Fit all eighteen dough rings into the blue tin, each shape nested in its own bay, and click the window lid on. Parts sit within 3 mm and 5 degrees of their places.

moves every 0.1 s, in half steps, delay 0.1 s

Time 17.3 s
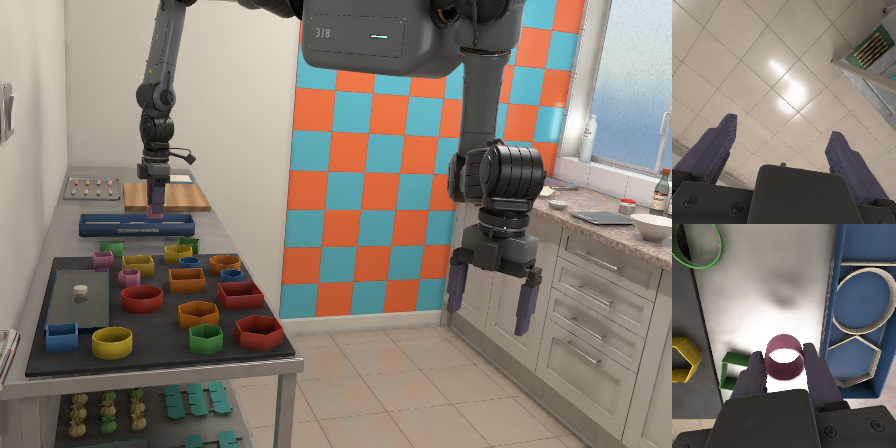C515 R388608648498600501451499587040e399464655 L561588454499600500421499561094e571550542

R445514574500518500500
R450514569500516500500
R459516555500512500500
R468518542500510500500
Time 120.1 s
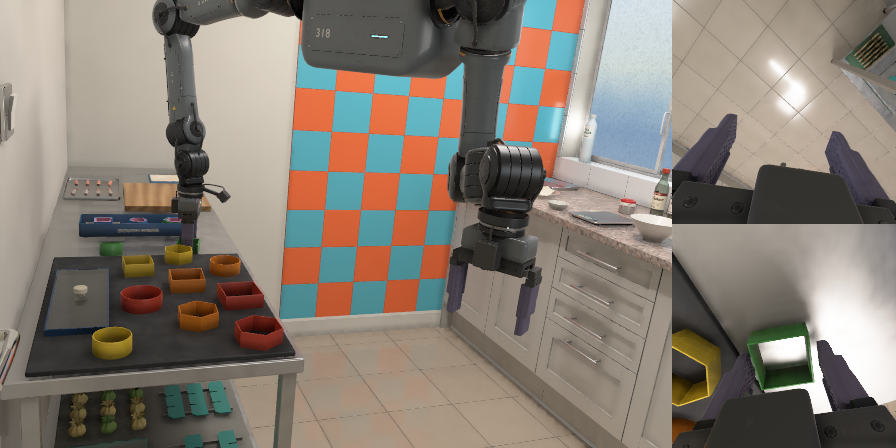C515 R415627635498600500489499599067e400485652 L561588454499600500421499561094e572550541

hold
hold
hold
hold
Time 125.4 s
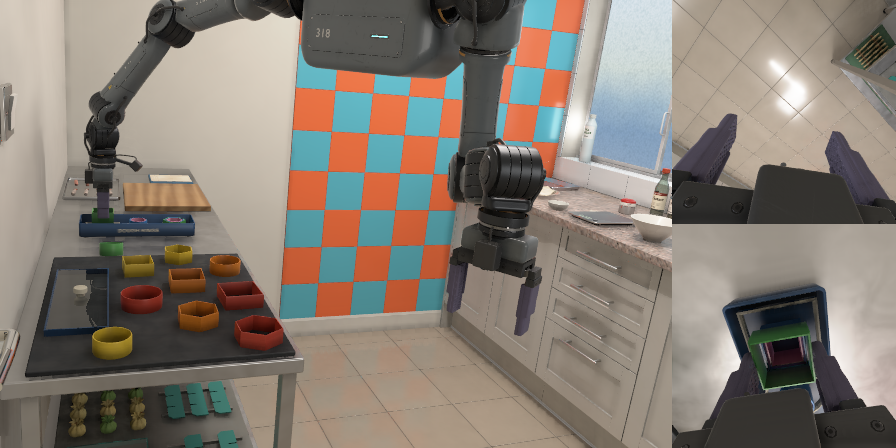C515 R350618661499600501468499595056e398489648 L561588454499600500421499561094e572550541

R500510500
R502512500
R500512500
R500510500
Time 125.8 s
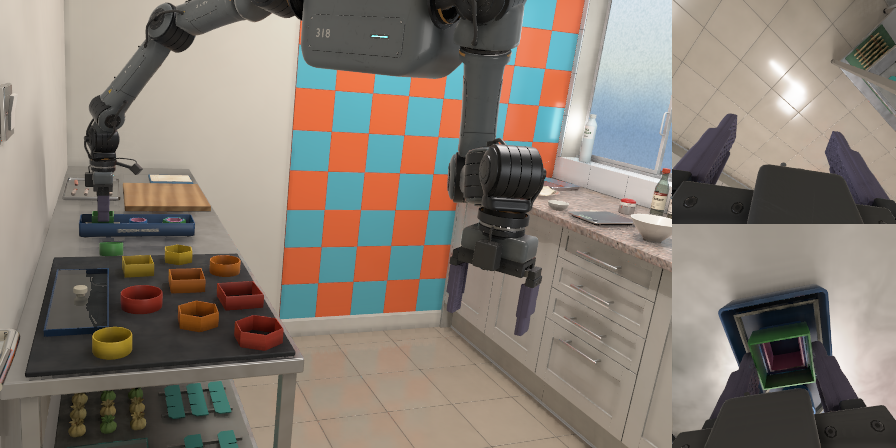C515 R350621661499600501468499595056e398492647 L561588454499600500421499561094e572550541

R500510500
R500510502
R500510500
hold
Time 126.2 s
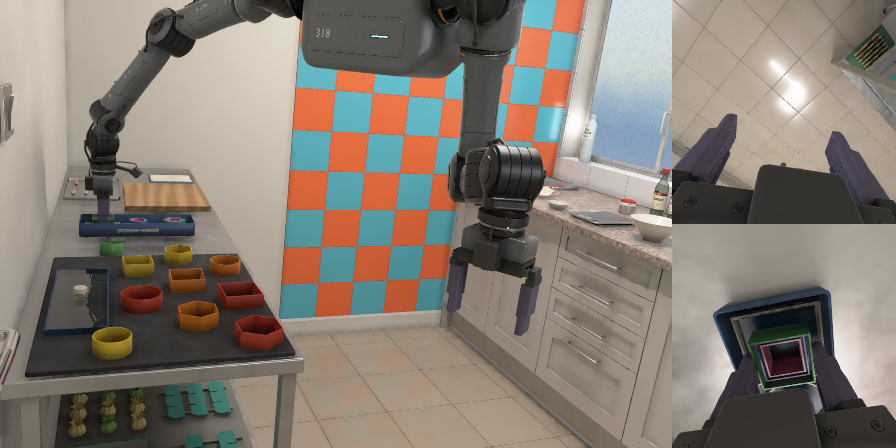C515 R350623661499600501468499595056e399495646 L561588454499600500421499561094e572550541

R500502500
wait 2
R500500500500500500496
R500500500500500500509
R500502500
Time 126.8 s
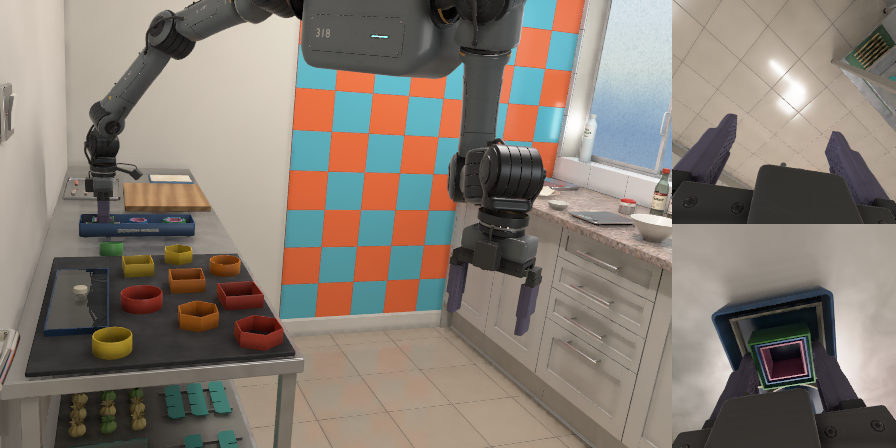C515 R350624661499600501468499595056e399496645 L561588454499600500421499561094e572550541

hold
R500502498
R498502500
R498504500
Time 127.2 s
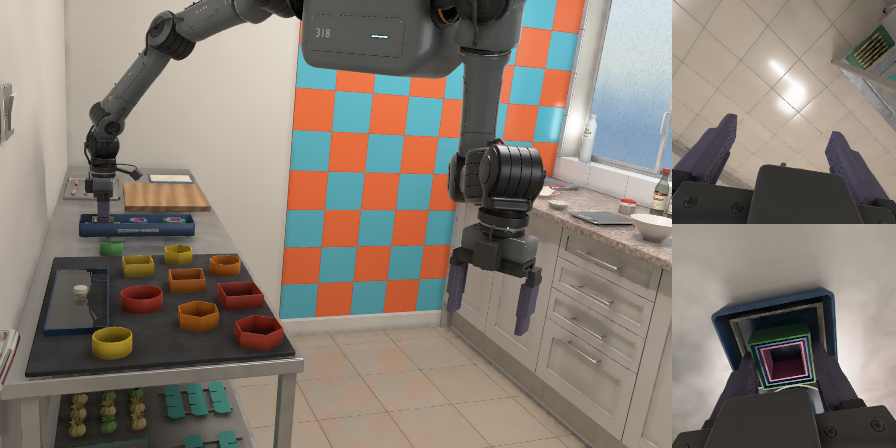C515 R350624661499600501468499595056e399496645 L561588454499600500421499561094e572550541

hold
R502502500
R500500500
hold
R500500500
hold
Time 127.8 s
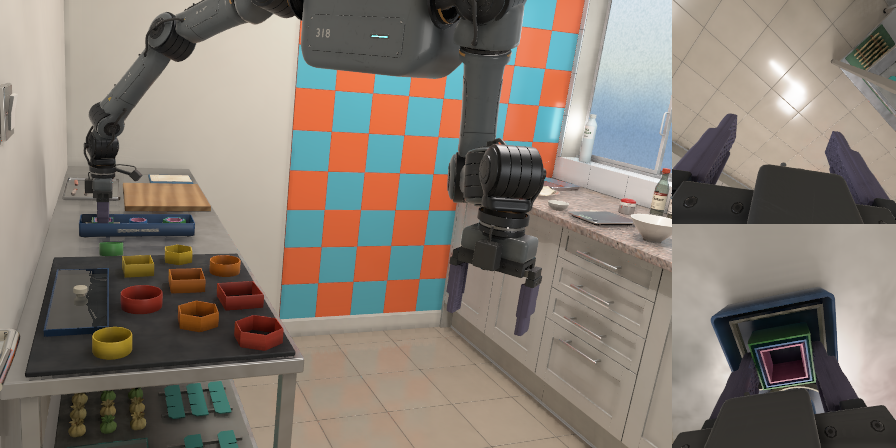C515 R350625661499600501468499595056e399497645 L561588454499600500421499561094e572550541

hold
hold
R500500500500500500515
R500500500500500500511
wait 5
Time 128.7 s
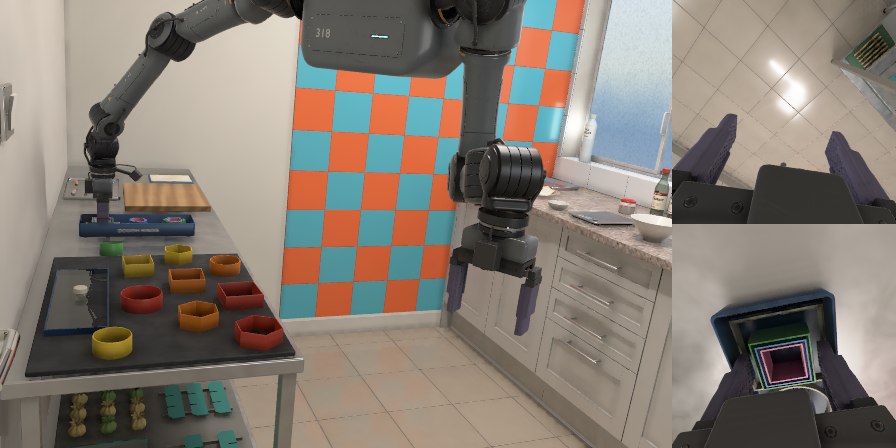C515 R350625661499600501468499595067e399497645 L561588454499600500421499561094e572550541

hold
R500490500
R500478500
R500466502
R501458496
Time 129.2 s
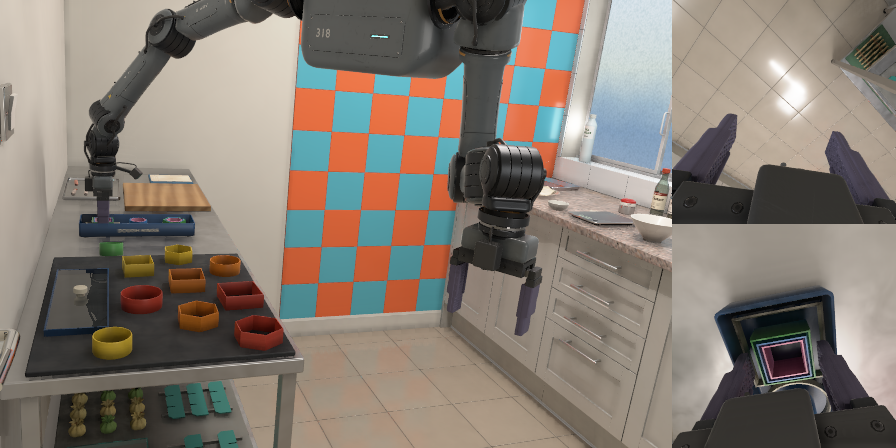C515 R350622661499600501468499595067e399494646 L561587454499600500421499561094e572550541

R509456477497500497500
R520462457493500496500
R531472435490500498500
R536482418488500497500
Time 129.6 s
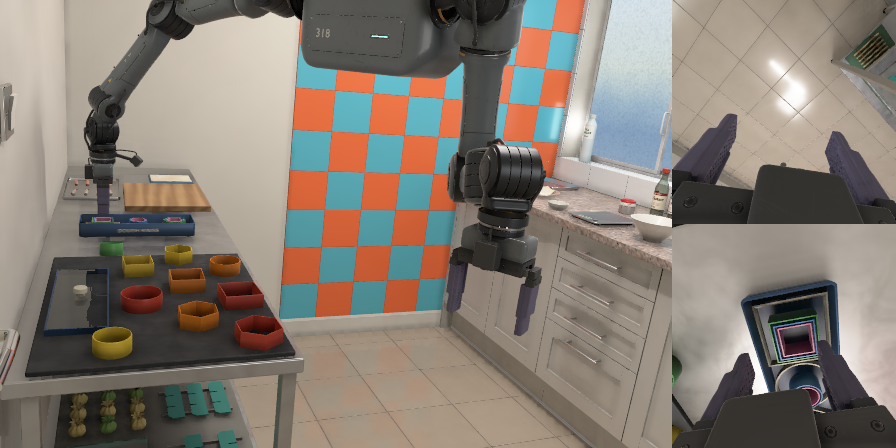C515 R352613656500600498468502595067e398482650 L561588454499600500421499561094e571550541

R540490411489500495500
R542496409489498495500
R542502409488498497500
R540508412488500497500
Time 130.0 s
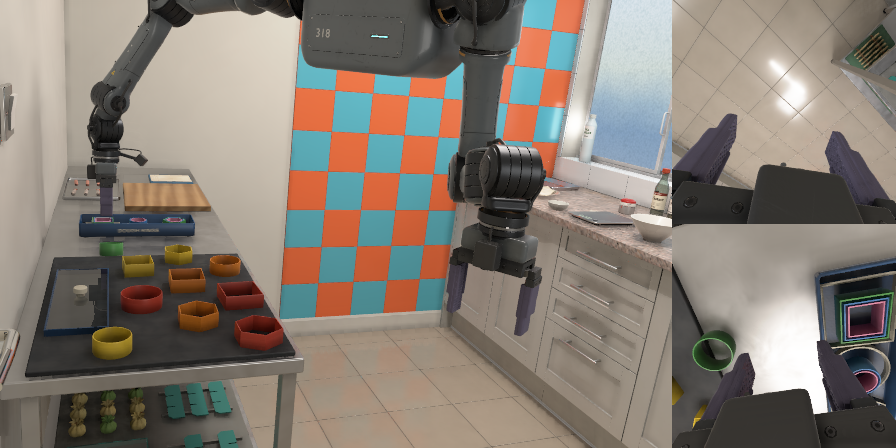C515 R361611637502599490467510594067e397476651 L561588454499600500421499561094e572550541

R536514420489500495500
R530520431491500496500
R523524452494500499500
R515526468496500499500
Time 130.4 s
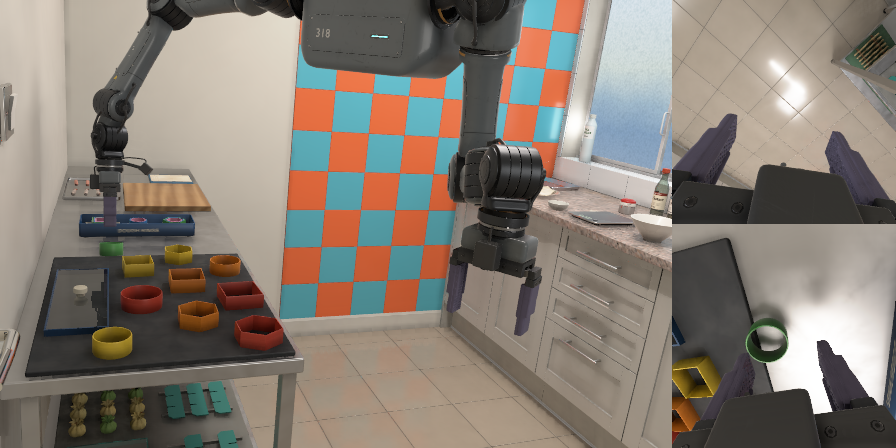C515 R369614619505598482468518593067e397479650 L561588454499600500421499561094e572550541

R508522483
R502516492
R500508500
R500504500
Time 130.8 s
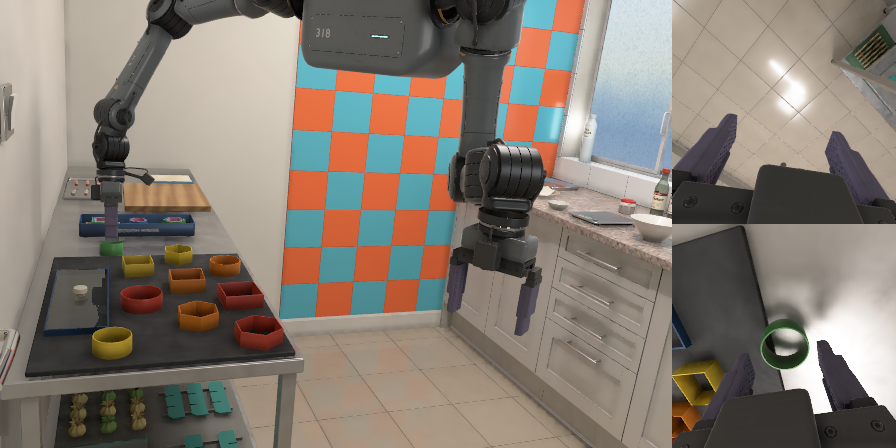C515 R371618615505598481468520592067e397484649 L561587454499600500421499561094e572550541

hold
R500500500
hold
R502504500
